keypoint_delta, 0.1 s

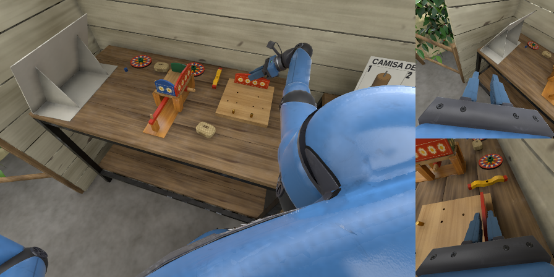R 210 557 751, -73 64 24, 31 0 95, 16. L -614 359 242, -31 58 76, 93 0 38, 28. Base. Head -32 55. Camera 633, 0 82 57, 100 0 0

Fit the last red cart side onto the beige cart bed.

R500500500506500515496500485 L500500500
